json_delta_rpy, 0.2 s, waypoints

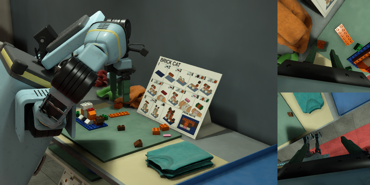R 317 -294 1139, 0 0 -100, 0 -100 0, 110. L 553 406 887, -1 0 -100, -78 -63 1, 44. Base. Camera -165 -1648 1613, 36 88 -31, 92 -38 -1

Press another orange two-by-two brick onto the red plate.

{"right": {"position": {"x": -0.2, "y": -0.1, "z": 0.0}}, "left": {"position": {"x": 7.1, "y": 6.0, "z": -23.0}, "rotation": {"roll": 0.3, "pitch": -0.6, "yaw": 1.8}}, "base": {"forward": 0.1, "left": 0.1, "turn_left": 0.0}}
